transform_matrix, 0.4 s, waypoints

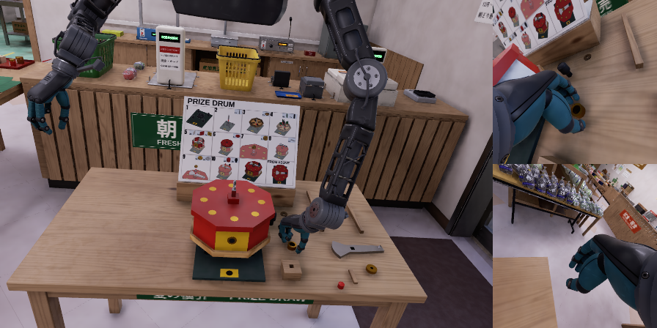R 387 -342 1142, 0 0 -100, 92 -38 0, 22, tips 15 29 124, 24 66 126, 7 65 125, -10 41 66. L 247 323 817, 0 0 -100, 70 71 0, 42, tips 15 -18 124, 24 -75 125, 6 -75 125, -10 -40 66. Base. Camera 1081 281 1516, -87 -14 -47, -21 97 10
right matrix: 0.382 0.924 0.001 0.387 0.924 -0.382 0.001 -0.342 0.001 0.001 -1.000 1.142; gripper: 0.022; thumb: 0.015 0.029 0.124; index: 0.024 0.066 0.126; middle: 0.007 0.065 0.125; ring: -0.010 0.041 0.066
left matrix: -0.710 0.704 -0.003 0.247 0.704 0.710 0.000 0.323 0.002 -0.002 -1.000 0.817; gripper: 0.042; thumb: 0.015 -0.018 0.124; index: 0.024 -0.075 0.125; middle: 0.006 -0.075 0.125; ring: -0.010 -0.040 0.066
base: 0.000 0.000 0.000

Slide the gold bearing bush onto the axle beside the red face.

right matrix: 0.382 0.924 0.001 0.387 0.924 -0.382 0.002 -0.341 0.002 0.001 -1.000 1.142; ring: -0.010 0.040 0.065
left matrix: -0.710 0.704 -0.001 0.247 0.704 0.710 0.002 0.323 0.003 0.001 -1.000 0.816; gripper: 0.033; thumb: 0.015 -0.023 0.124; index: 0.024 -0.070 0.125; middle: 0.006 -0.070 0.125
base: 0.000 0.000 0.001
